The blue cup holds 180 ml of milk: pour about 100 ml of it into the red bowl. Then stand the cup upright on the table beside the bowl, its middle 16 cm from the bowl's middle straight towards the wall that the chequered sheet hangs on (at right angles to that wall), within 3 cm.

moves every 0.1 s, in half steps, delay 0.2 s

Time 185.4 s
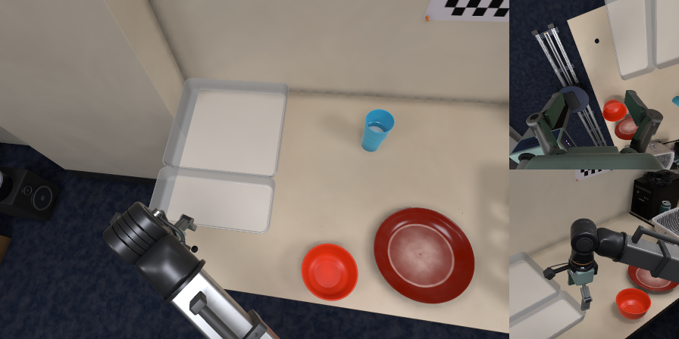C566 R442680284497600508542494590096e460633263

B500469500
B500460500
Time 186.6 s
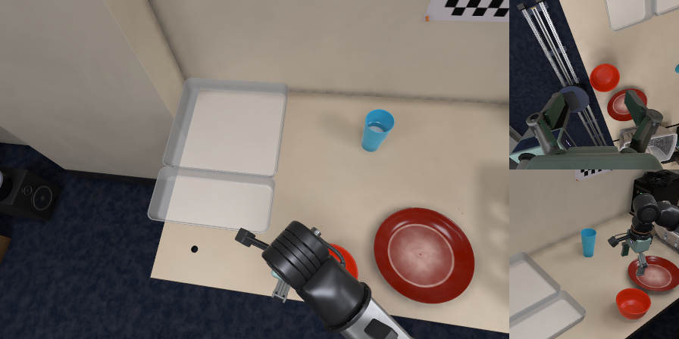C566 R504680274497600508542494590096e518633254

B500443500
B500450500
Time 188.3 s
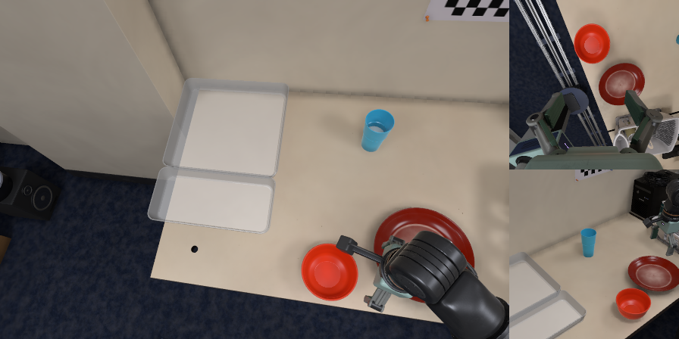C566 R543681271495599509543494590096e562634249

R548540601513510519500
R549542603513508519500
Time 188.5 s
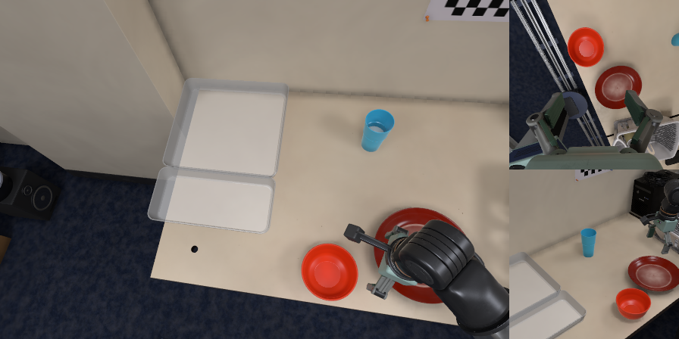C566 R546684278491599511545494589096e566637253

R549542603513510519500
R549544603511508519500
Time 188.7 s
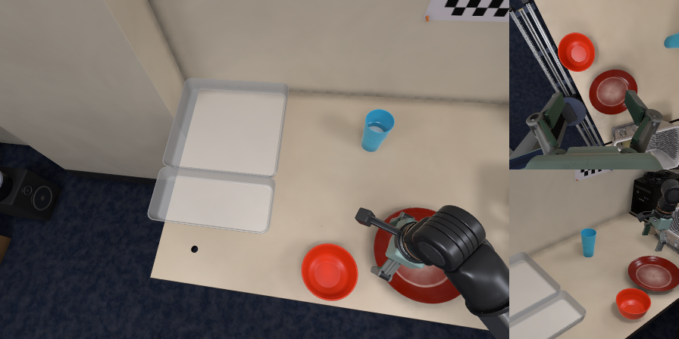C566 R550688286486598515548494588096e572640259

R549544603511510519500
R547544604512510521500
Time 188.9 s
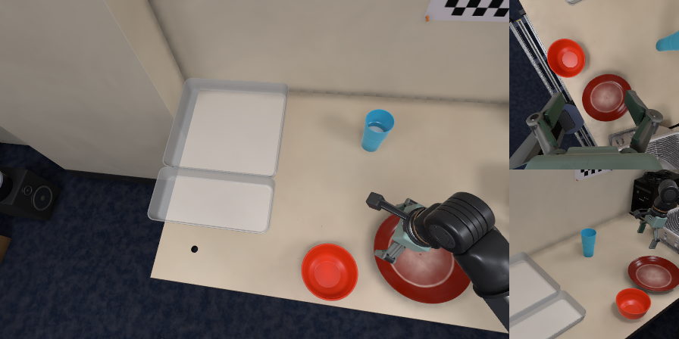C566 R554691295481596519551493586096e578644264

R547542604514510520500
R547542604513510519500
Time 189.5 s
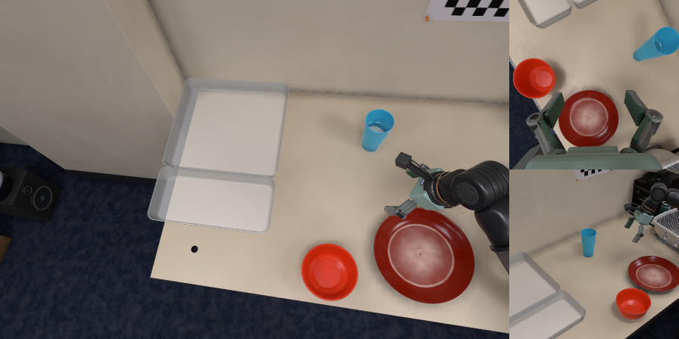C566 R566702321467589530559494581096e595657281

R544546605511510519500
R544546605512510521500
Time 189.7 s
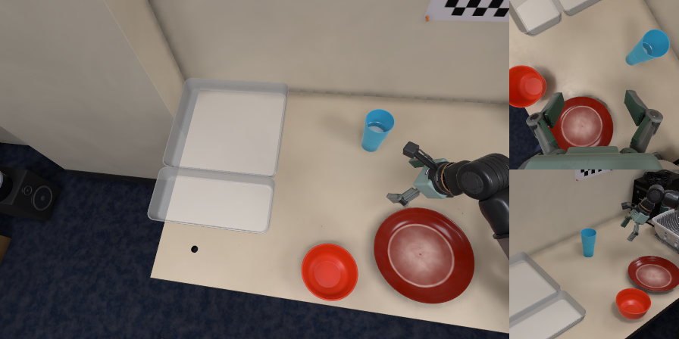C566 R570706330463586535561494579096e600661287

R541548604513510519500
R538548603513510519500
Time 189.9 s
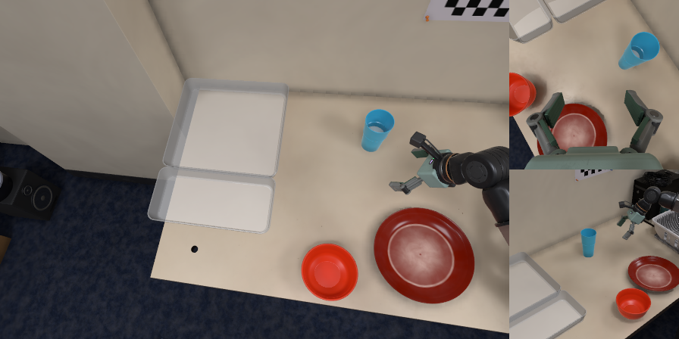C566 R574710339459583538563495577096e605666293

R535550604513510519500
R529550602511508519500
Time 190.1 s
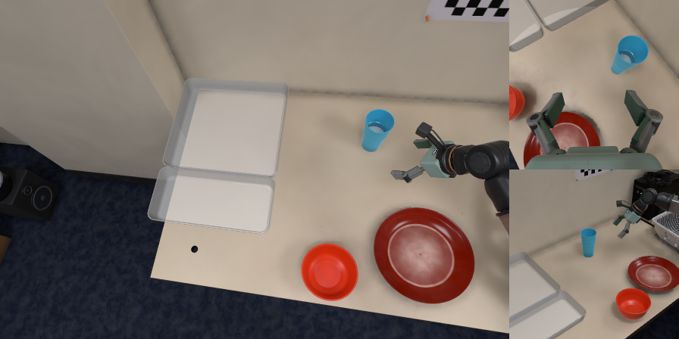C566 R577714348455579542566497575096e610672299

R521548590511508517500
R513544576509508514500
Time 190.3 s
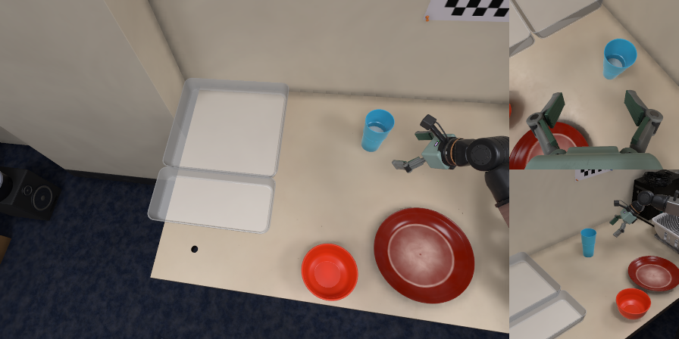C566 R581718356453575547568497573096e614677306

R502534552508506510500
R498526535505504507500
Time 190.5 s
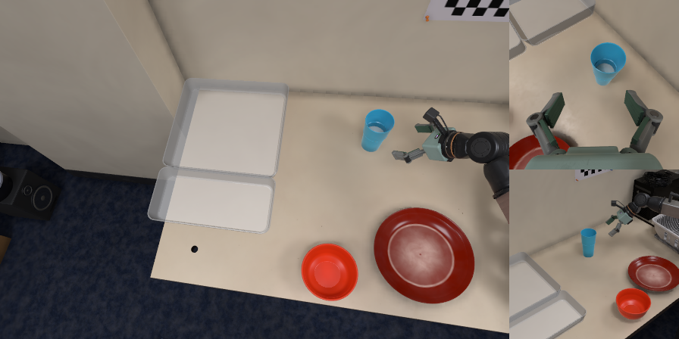C566 R583723365450571550570499572096e617683312

R498514518
hold
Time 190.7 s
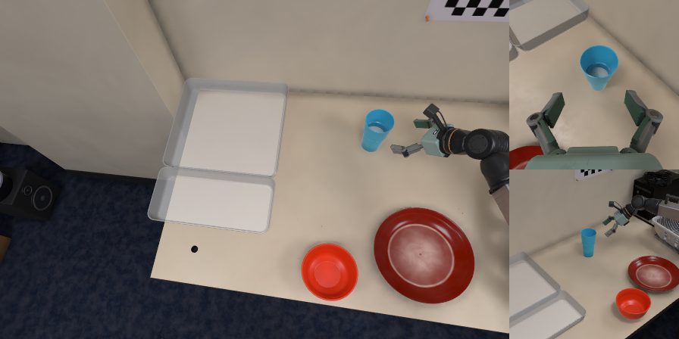C566 R583726370448568553571500570096e618687316

hold
hold
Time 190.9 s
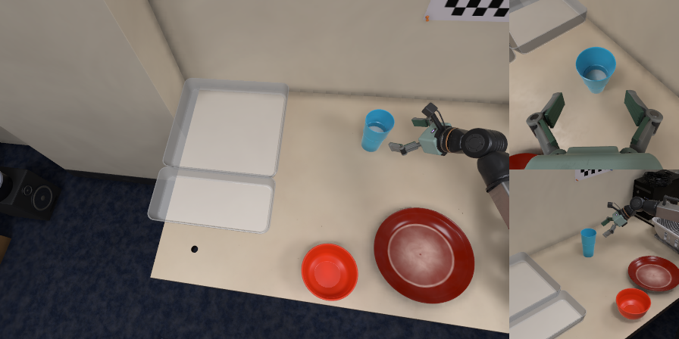C566 R583728372448566554572500570096e618689317

R493502509
R486506520
R477520534
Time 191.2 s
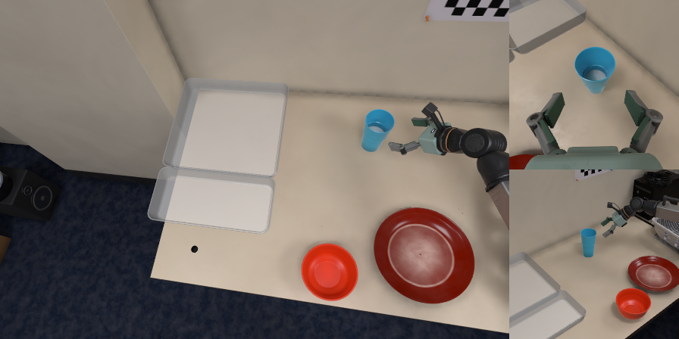C566 R583728372448566554572500570096e618689317

R467534542
R459546545
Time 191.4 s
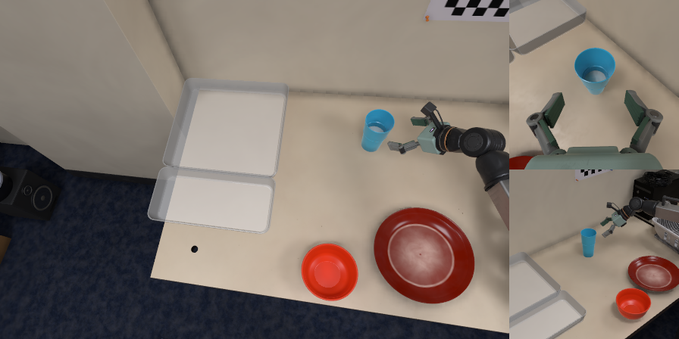C566 R582728374448566554572500570096e617690319

R457550544
R460548541
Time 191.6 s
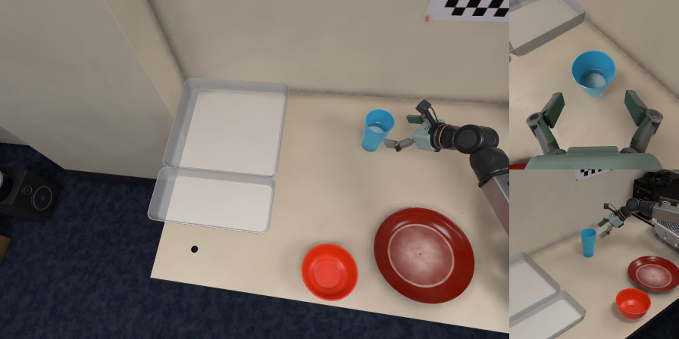C566 R580730377448566554572500570096e615692322

R465546537
R471538530
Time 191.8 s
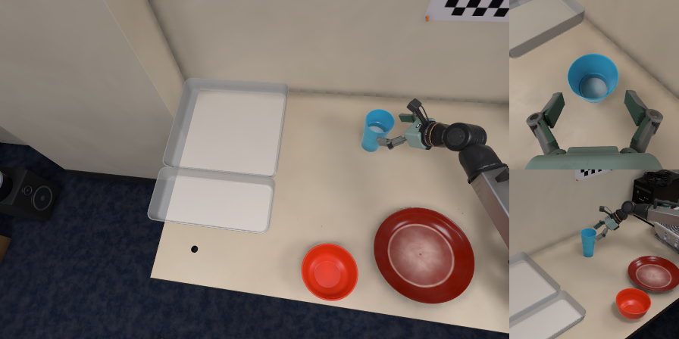C566 R576735381448566554572500570096e612695326

R475530524
R483522517
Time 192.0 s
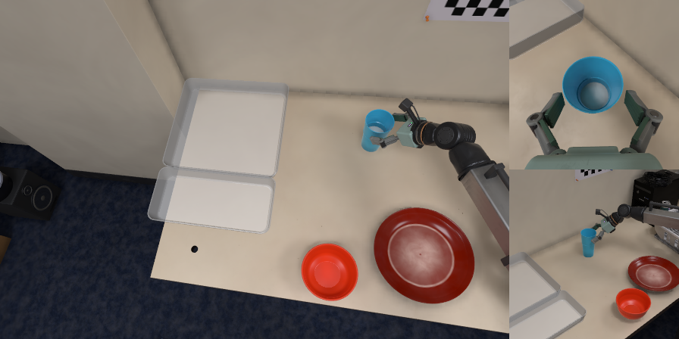C566 R573739384448566554572500570096e609699329

R487514511
R493508505
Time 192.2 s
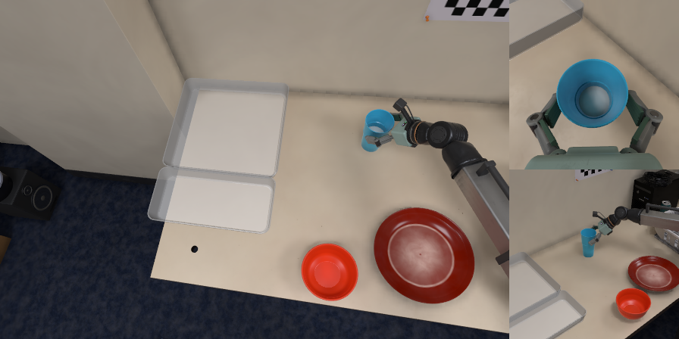C566 R571742387448566554572500570096e607702332

hold
hold
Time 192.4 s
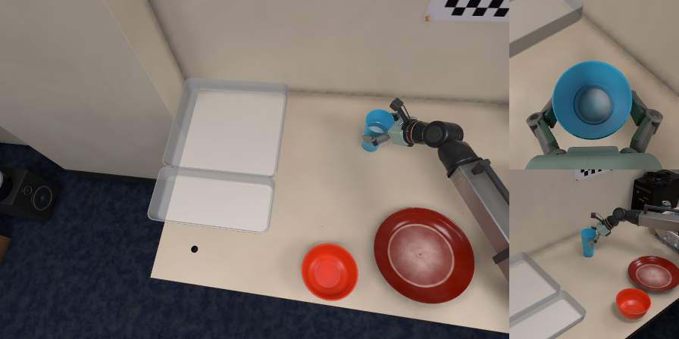C566 R570743388448566554572500570096e606703333

R500500500500500500460
R500500500500500500460
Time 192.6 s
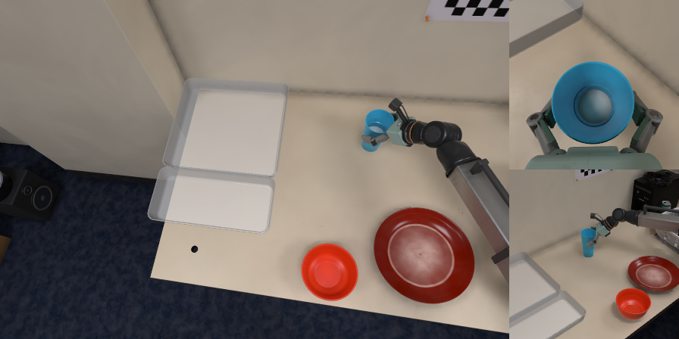C566 R569744388448566554572500570096e605703333

R500500500500500500460
R500500500500500500461
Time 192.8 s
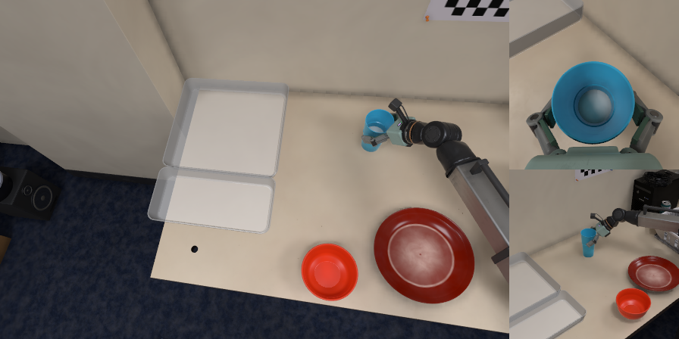C566 R569744388448566554572500570096e605703333

hold
hold
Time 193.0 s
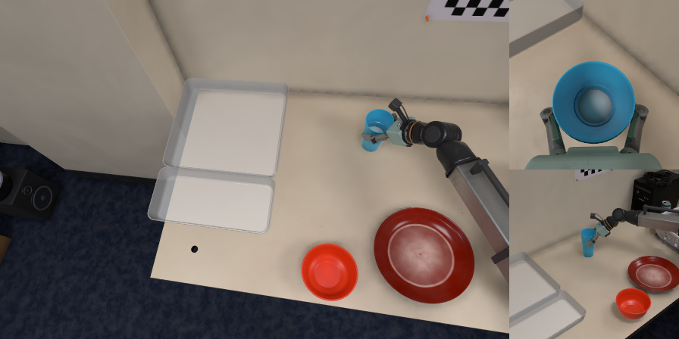C566 R569743388448566554572500570075e605703333

hold
hold
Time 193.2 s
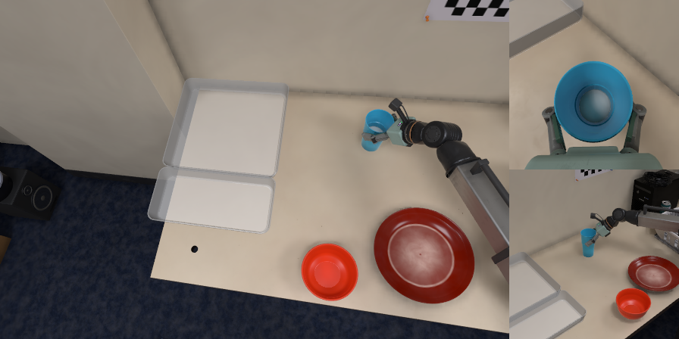C566 R569743388448566554572500570073e605703333

hold
hold
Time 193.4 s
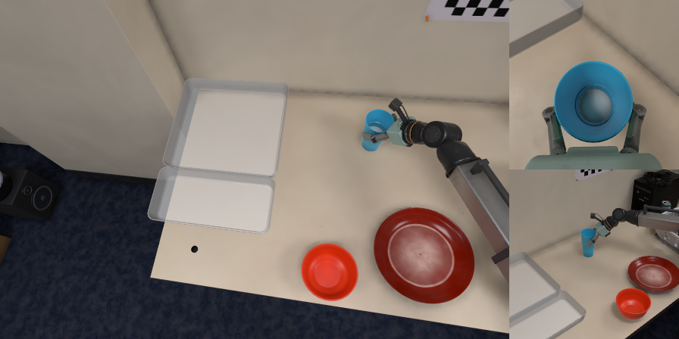C566 R569743388448566554572500570073e605703333

hold
R500490500
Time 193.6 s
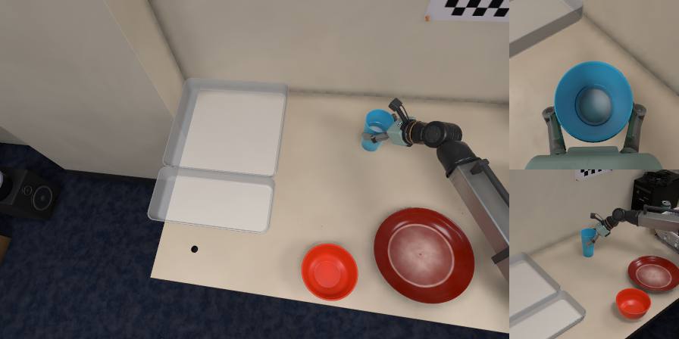C566 R569743388448566554572500570073e605703333

R500478500
R498454494500498500500
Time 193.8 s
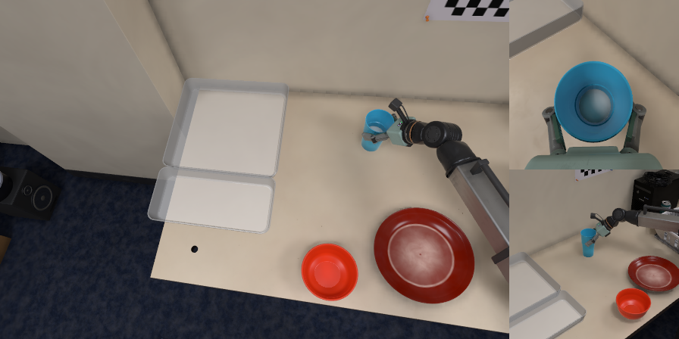C566 R569743388448566554572500570073e605703333

R496434484500496500500
R490416463502488499500
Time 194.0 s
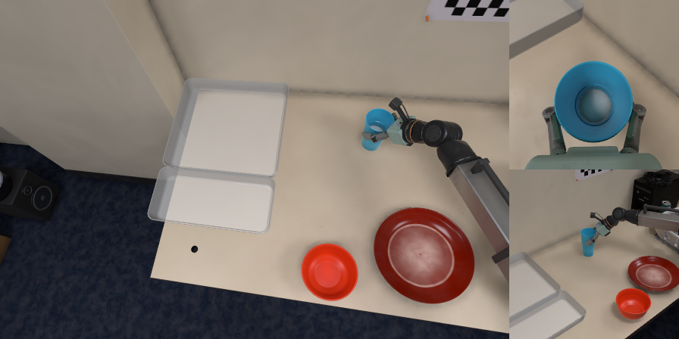C566 R569742388448566554572500570073e605702333

R485410442503482497500
R476422419503476497500
